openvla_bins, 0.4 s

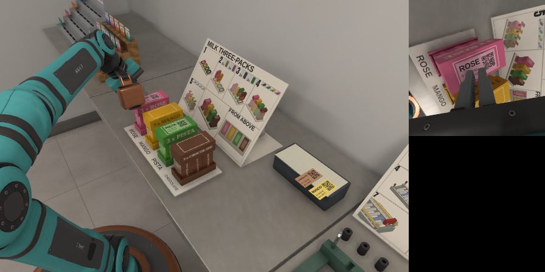R -212 -145 1001, 43 47 77, 71 -71 3, 7. Base. Camera 694, 0 -77 -64

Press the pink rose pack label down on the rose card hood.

148 119 139 128 128 128 19 128 128 128
